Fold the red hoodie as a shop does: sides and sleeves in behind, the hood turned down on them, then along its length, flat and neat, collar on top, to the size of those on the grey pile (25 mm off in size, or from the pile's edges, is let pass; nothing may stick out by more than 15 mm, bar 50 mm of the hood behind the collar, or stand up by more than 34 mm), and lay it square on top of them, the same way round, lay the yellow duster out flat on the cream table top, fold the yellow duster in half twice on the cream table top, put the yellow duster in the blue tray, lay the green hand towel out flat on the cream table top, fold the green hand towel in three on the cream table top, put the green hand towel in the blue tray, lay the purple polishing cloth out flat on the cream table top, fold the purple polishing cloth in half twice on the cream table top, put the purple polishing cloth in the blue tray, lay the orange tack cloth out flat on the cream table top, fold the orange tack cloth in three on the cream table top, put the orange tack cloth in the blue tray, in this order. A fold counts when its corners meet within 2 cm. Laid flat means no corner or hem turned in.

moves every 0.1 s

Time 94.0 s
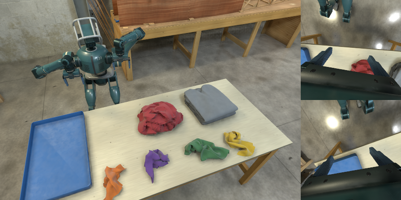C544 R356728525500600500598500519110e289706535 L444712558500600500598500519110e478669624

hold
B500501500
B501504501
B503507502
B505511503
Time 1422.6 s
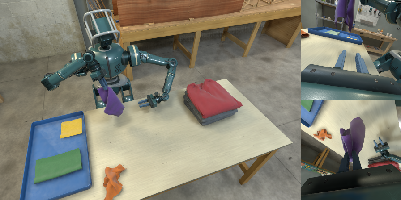C544 R432688467535590474516522596011e349676468 L479755497406507467467500594030e547715578

hold
hold
hold
hold
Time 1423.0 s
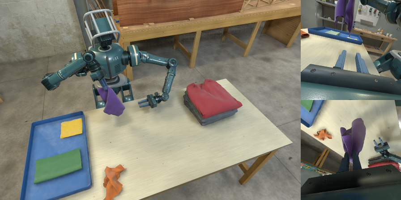C544 R432688467535590474516522596011e349676468 L479755497406507467467500594030e547715578

hold
hold
hold
hold
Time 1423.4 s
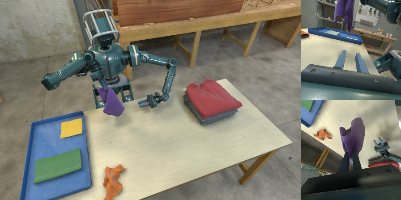C544 R432688467535590474516522596011e349676468 L479755497406507467467500594030e547715578

hold
hold
hold
hold
hold
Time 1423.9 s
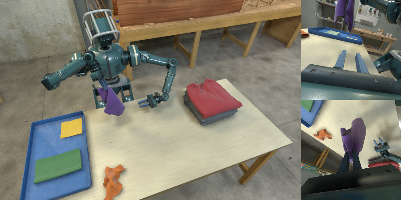C544 R432688467535590474516522596011e349676468 L479755497406507467467500594030e547715578

L489497484499501505505e497511483
L477494467497501510500
L473492461496500512500
L475492463496499512500
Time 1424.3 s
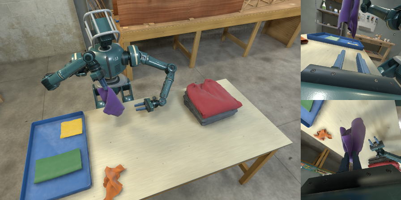C544 R432689467535590474516522596011e349676468 L472753485406494468468500595035e544724568

L475492464496500512500
L475492464497500511500
L475492463497499511500
L477492465497499511503
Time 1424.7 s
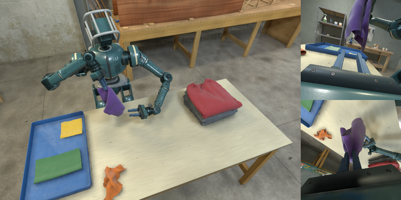C544 R432688467535590474516522596011e349676468 L461749469408476469468499595035e534736552

L485495478498500507500
L495498493499500502494
hold
hold
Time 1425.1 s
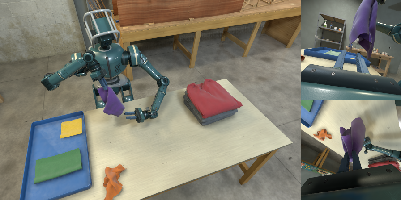C544 R432688467535590474516522596011e349676468 L457748463410469470468500595032e529740547

L500501500
hold
hold
hold
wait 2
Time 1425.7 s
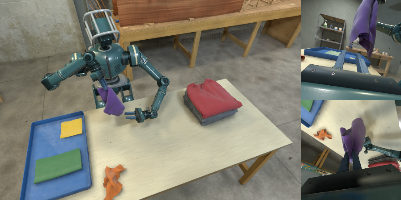C544 R432688467535590474516522596011e349676468 L457748463410470469468499595032e529740547

L492497497e499498496
L484494494500499500500
L481492493
L481492493
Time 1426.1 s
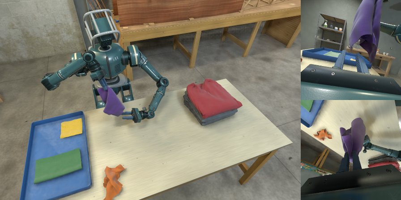C544 R432688467535590474516522596011e349676468 L450746460410470469467499594032e527740545

L481492493
L482493494
L489496497
hold
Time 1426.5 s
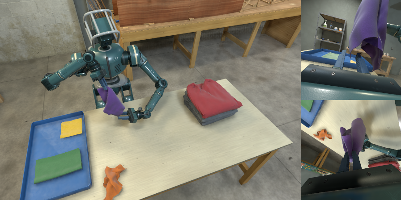C544 R432688467535590474516522596011e349676468 L444743458410470469467500594032e524741541

hold
L501500500500500500468
hold
hold
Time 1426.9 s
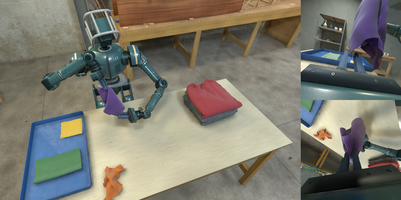C544 R432688467535590474516522596011e349676468 L444743458410470469467499594014e524741541

hold
hold
hold
hold
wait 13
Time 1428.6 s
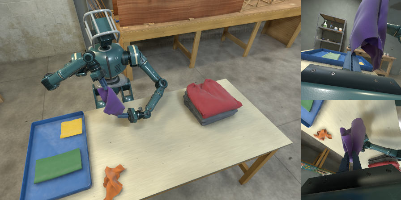C544 R432688467535590474516522596011e349676468 L445743458410470469467500594002e525741541

R497506500504505497500 L507494504502500493500
R494512500508510494500 L514488508504500486500
R492514500509512493500 L516486509505500483500e531460508
R492514501509512493500 L515486508506500484500
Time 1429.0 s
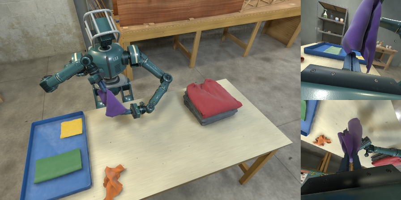C544 R430693467539590478532509594011e345680468 L450738462406490467467500594002e534730544

R492514500510512493500 L515486508506500484500
R493514499510512494500 L516486508505500484500
R493513500510512494500 L517486508505500484500
R493513501509513494500 L517486508506500484500
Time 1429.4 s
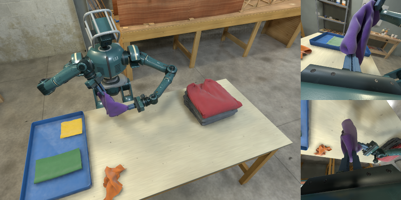C544 R427699467543589484547493588011e338687469 L456733465407513467466500594002e543712548

R492513500509513494500e481511506 L517485509506501483500
R493513500510512493500 L517485509505500483500
R495514500511512494500 L512483509504499485500
R498515499512512495500 L507479508503499486500
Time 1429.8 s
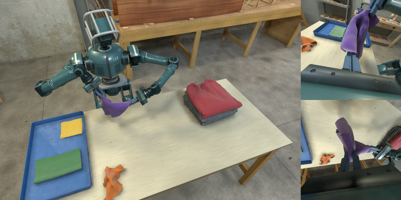C544 R424706467549586489563473573011e330692471 L463725469414540468466501594002e546696552

R499516499513511496500 L504477507503499485500e500465503
R498516500513511495500 L504476507503498485500
R497515500513512495500 L504475508503498485500
R497514500513512495500 L505476509503499485500
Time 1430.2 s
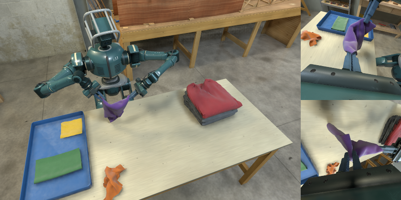C544 R423713467554584498572455553011e326698474 L465714473427560468464505593002e546682554

R498515500513512496500 L505476508502499486500
R498516500513511496500 L504476509502498486500
R498515500513511495500 L504476509502498485500e491472501
R497514499513512495524 L504476507502498486500
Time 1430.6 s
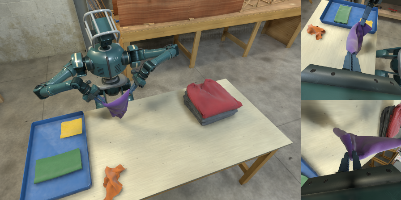C544 R422720467560580504576441529012e321703477 L467703477443576469463510592002e543670555

R494510498513511497500 L499477505501498488500
R493506498512509498500 L494479504499498490500
R492505498512509498500 L493480503498498492500
R492505497512509498500 L493480503498499492500
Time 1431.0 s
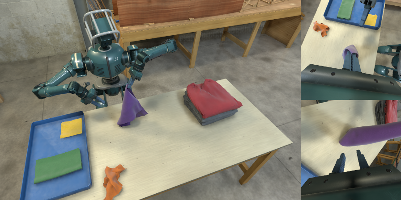C544 R419723466564576510576436505035e317706480 L465694478456583466462517591002e539661553

R492505497512509499500 L492480502497498492500
R491505497513509499500e491499508 L492480501497498492500e486478498
R491504497512509498500 L492481501498498492500
R492504497512509498500 L492480502498498492500
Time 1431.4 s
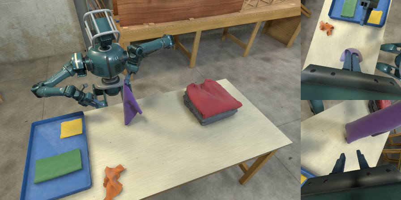C544 R415725464567573515574435482035e313706484 L461685479468587462462525589002e533652552

R493505497512508499500 L493480503497498492500
R493505497512508498497 L494481502497498492500
R489507497514509498500 L495485501498498494500
R486511497516509498500 L496489499498499495500
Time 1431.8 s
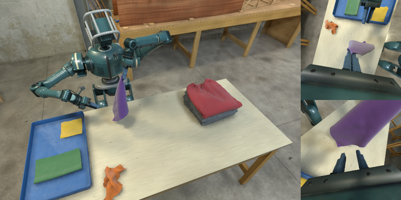C544 R411728463571567521569440459032e309708487 L459677480478588458462532587002e527644552

R485513497516508498500 L498491498498499496500
R485513498515508497500 L498491499499499496500
R485513498515508497500 L498491500499499496500
R485514497516508498500 L498491500498499496500
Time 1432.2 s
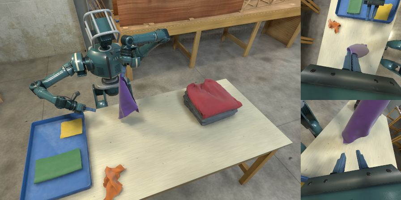C544 R404734462577558527560450438032e304709493 L458673479484589456463536586002e523641551

R485514496516508498500 L498491499498499496500e491491503
R485514497516508497500 L498490499498499496500
R484514497516508497500 L498490499499499496500
R485513497515508498500 L498491499499499497500
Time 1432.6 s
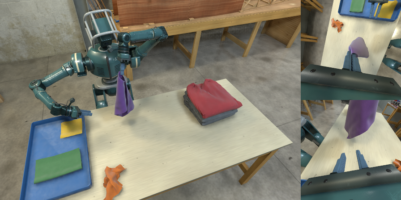C544 R397740460582548530549466420032e301710498 L457669479490589454464540585002e519637551

R491507499509505499500 L498494500499499498500
R497502500 L499498500499500499500
hold
hold
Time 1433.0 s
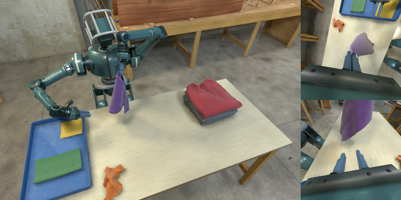C544 R396741460583546530547470417032e300710499 L457668479492588453465541584002e518636551

hold
hold
hold
hold
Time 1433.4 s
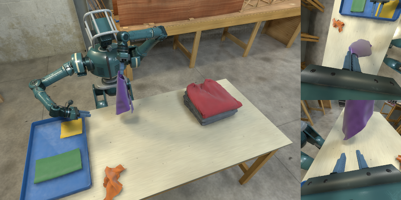C544 R396741460583546530547470417032e300710499 L457668479492588453465541584002e518636551

hold
hold
hold
hold
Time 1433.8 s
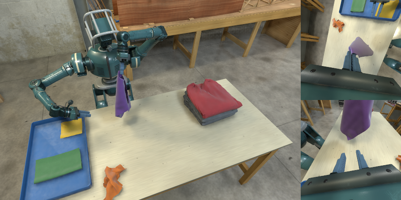C544 R396741460583546530547470417032e300710499 L457668479492588454465541584002e518636551

hold
hold
hold
hold
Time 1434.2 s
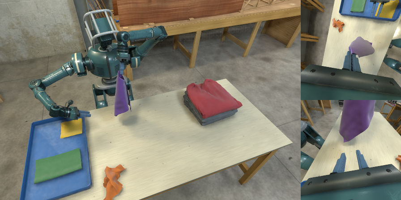C544 R396741460583546530547470417032e300710499 L457668479492588454465541584002e518636551

hold
hold
hold
hold
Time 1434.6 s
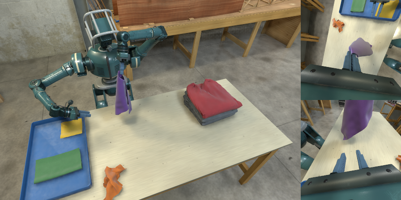C544 R396741460583546530547470417032e300710499 L457668479492588454465541584002e518636551

hold
hold
hold
hold
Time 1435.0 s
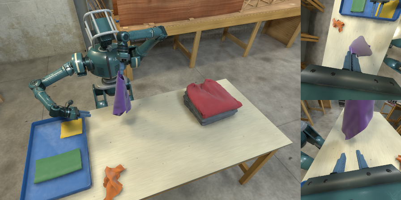C544 R396741460583546530547470417032e300710499 L457668479492588454465541584002e518636551

hold
hold
hold
hold
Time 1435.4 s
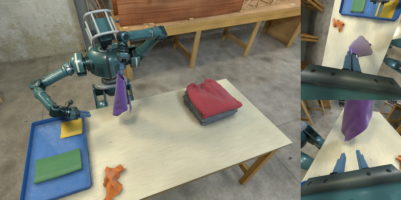C544 R396741460583546530547470417032e300710499 L457668479492588454465541584002e518636551

hold
hold
hold
hold
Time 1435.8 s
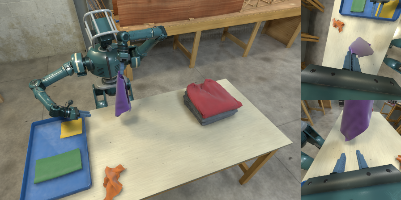C544 R396741460583546530547470417032e300710499 L457668479492588454465541584002e518636551

hold
hold
hold
hold
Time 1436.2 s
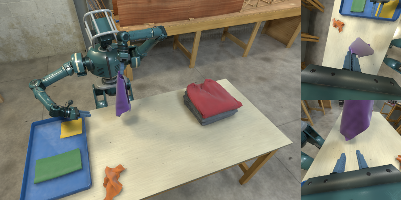C544 R396741460583546530547470417032e300710499 L457668479492588454465541584002e518636551

hold
hold
hold
hold
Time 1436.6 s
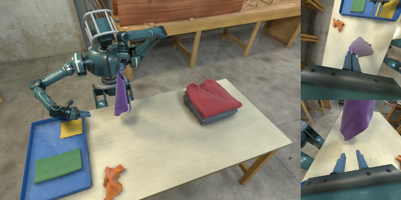C544 R396741460583546530547470417032e300710499 L457668479492588454465541584002e518636551

hold
hold
hold
hold
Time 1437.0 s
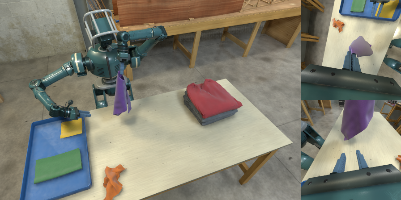C544 R396741460583546530547470417032e300710499 L457668479492588454465541584002e518636551

hold
hold
hold
hold
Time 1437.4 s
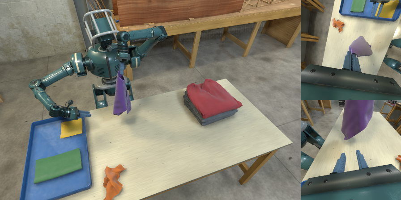C544 R396741460583546530547470417032e300710499 L457668479492588454465541584002e518636551

hold
hold
hold
hold
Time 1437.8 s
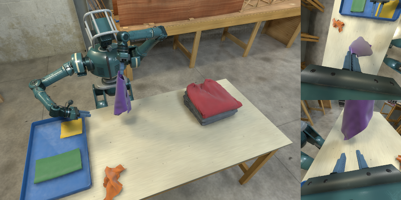C544 R396741460583546530547470417032e300710499 L457668479492588454465541584002e518636551

hold
hold
hold
hold
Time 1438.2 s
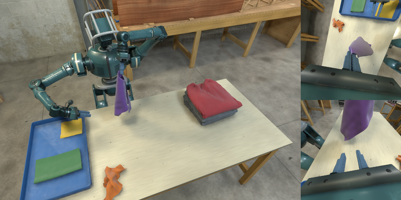C544 R396741460583546530547470417032e300710499 L457668479492588454465541584002e518636551

hold
hold
hold
hold
